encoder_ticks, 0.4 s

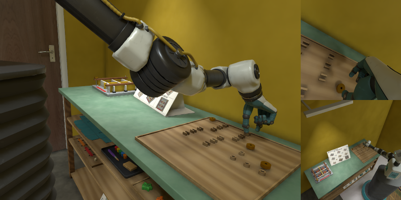R joints 25 43 53 20 -54 33, 468 -676 862, 0 0 -100, 64 -77 -1, 22, tips 16 21 124, 15 73 125, 6 43 74, -10 40 66, -22 40 59. Torso joints 395. Base. Camera -244 -505 1126, 93 26 -27, 29 -96 5
2336,2541,2652,2274,1438,2420,22,16,21,124,15,73,125,6,43,74,-10,40,66,-22,40,59,395,0,0,2048

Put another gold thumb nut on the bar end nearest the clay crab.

2385,2509,2521,2264,1532,2362,23,16,21,124,15,72,125,6,44,73,-10,40,65,-21,40,60,395,0,0,2048
